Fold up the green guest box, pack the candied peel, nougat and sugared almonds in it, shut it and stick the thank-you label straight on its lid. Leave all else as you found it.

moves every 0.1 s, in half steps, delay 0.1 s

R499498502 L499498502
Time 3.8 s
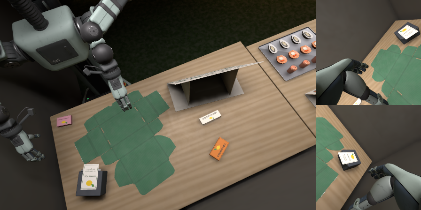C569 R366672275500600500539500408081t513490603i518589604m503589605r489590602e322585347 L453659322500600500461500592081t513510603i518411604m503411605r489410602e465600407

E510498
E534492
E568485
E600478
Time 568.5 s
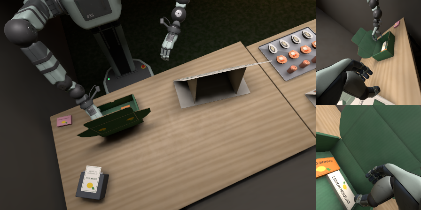C569 R418708313515598485554479419048t513509604i518570606m503569605r490570602e375605363 L500686395490597476540526588031t512482604i518439605m503439605r489439602e529638495

hold
hold
R481494502502504500500t500497500i500503499m500504500r500504500
R462490504503508503500t500493500i500507499m500507500r500507500
R441486505503512507500t500490500i500510500m500510500r500510500
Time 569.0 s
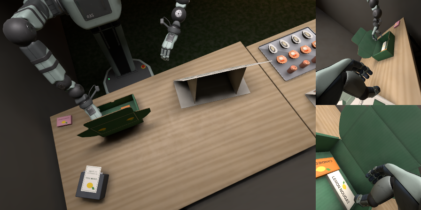C569 R416708313515598486554480418049t513509604i518570605m503570605r490571602e375603364 L500686395490597476540526588031t512482604i518439605m503439605r489439602e529638495

R427486506505516507500t500490500i500510500m500510500r500509500
R423486505506518508500
R423490507506516508500r500503500
R424500507505514507500
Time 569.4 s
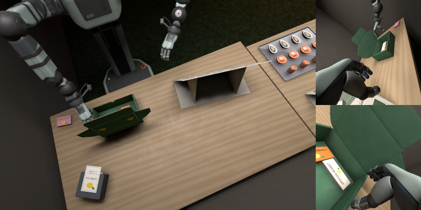C569 R404706314509599487546485413069t512499604i518581605m503580605r490581602e369598366 L500686395490597476540526588031t512482604i518439605m503439605r489439602e529638495

R426510508505512503500
R426516508506510501500
R424520507506510501500
R426524508506510501500
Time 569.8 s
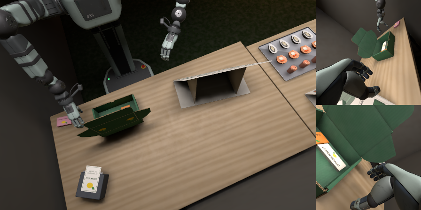C569 R387707316504600491537490408073t512497604i518582605m503582605r490582602e362597366 L500686395490597476540526588031t512482604i518439605m503439605r489439602e529638495

R426524508505510503500
R424522507503510503500
R423520507504510501500
R422520509506510501500
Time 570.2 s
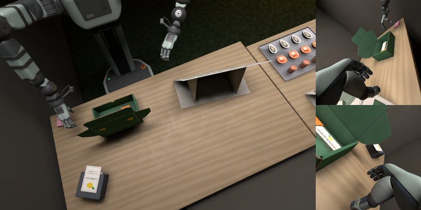C569 R371712317502600495531495405073t512497604i518582605m503582605r490582602e354599364 L500686395490597476540526588031t512482604i518439605m503439605r489439602e529638495

R424522509506510501500
R428524510504508501500
R434526510504508501500
R450540505503506503500
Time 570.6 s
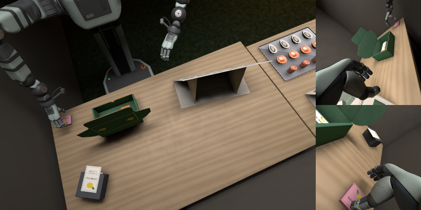C569 R355717319501600499524498403073t512497604i518582605m503582605r490582602e345603364 L499686395490597476540526588031t512482604i518439605m503439605r489439602e529638495

R469552501502504500500
R487552501500502500500
R496542501
R500524502
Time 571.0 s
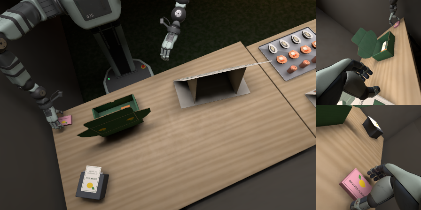C569 R348727320500600501521500402073t512497604i518582605m503582605r490582602e342612362 L499686395490597476540526588031t512482604i518439605m503439605r489439602e529638495

hold
hold
hold
hold
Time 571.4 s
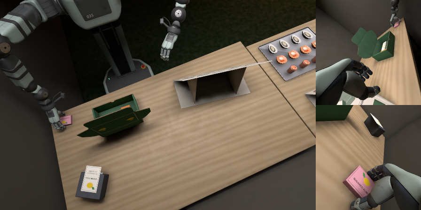C569 R348730320500600500521500402073t512497604i518582605m503582605r490582602e342615361 L499686395490597476540526588031t512482604i518439605m503439605r489439602e529638495

R500500498t500503500i500497500m500498500r500498500
R500502498t500506500i500494500m500494500r500495500
Rt500506500i500494500r500495500
R500500500t500506500i500494500m500495500r500495500
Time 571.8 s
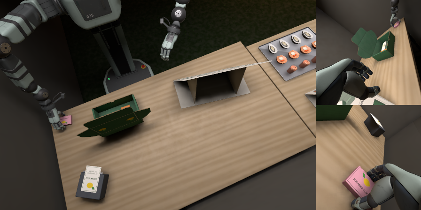C569 R348730319500600500521500402066t513500604i518578605m503579605r490579602e342615361 L499686395490597476540526588031t512482604i518439605m503439605r489439602e529638495

Rt500506500i500494500m500495500r500495500
Rt500506500i500494500m500495500r500495500
Rt500505500i500494500m500495500r500495500
Rt500500501i500498500m500495500r500495500
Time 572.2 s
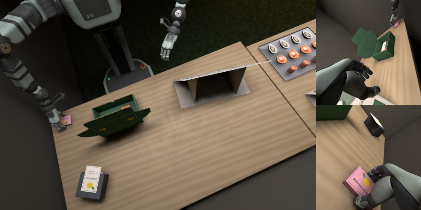C569 R348730319500600500521500402054t513506604i518572605m503573605r490573602e342616361 L499686395490597476540526588031t512482604i518439605m503439605r489439602e529638495

Ri500499500m500495500r500495500
Rt500505500i500498500m501500500r500494500
Rt501514499i500493500m500499500r500496500
Rt501523497i500489499m500498499r500498500
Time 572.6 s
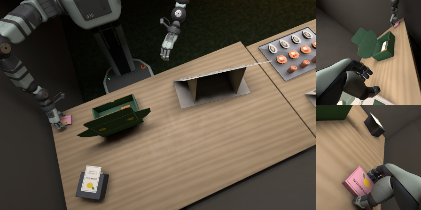C569 R348730319500600500521500402053t513505605i518570605m503570605r490569602e342616361 L499686395490597476540526588031t512482604i518439605m503439605r489439602e529638495

Rt501523497i500488499m500495499
hold
Ri500487499
Rt500521497
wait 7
R499482504
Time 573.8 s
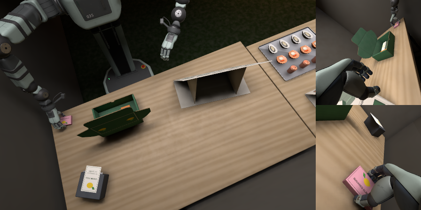C569 R348730319500600500521500402050t513508605i518570605m503570605r490570602e342616361 L499686395490597476540526588031t512482604i518439605m503439605r489439602e529638495

R501462504
R506444501
R516438502
R534446502500498500500
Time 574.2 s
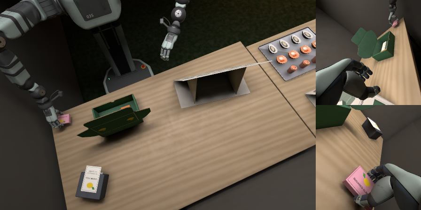C569 R349722319500600500521500402050t513508605i518570605m503570605r490570602e342609362 L499686395490597476540526588031t512482604i518439605m503439605r489439602e529638495

R555458500500494500500
R568468499500492500500
R570470500500492500500t499521497
R572472500500494500500
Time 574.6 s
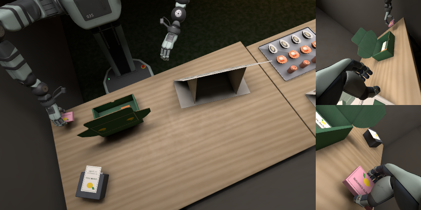C569 R361714319500600500525500403050t513508605i518570605m503570605r490570602e349600365 L499686395490597476540526588031t512482604i518439605m503439605r489439602e529638495

R574472498500494500500
R574474500500494500500e541482507
R574476500500494500500
R573482504500494500500
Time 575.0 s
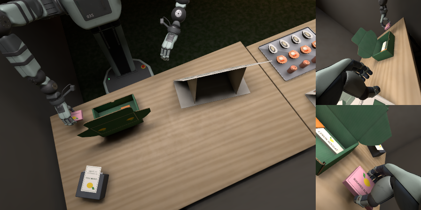C569 R377708319500600500529500404050t512508605i518570605m503570605r490570602e358596366 L500686395490597476540526588031t512482604i518439605m503439605r489439602e529638495

R573490511
R575496515500496500500
R575498515
R575498513500498498500
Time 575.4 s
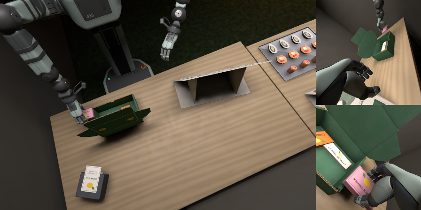C569 R393706321500600500532500405050t512508605i518570605m503570605r490570602e369594368 L500686395490597476540526588031t512482604i518439605m503439605r489439602e529638495

R577498513500498498500
R575500515500498500500
R572506518500498500500
R563520521
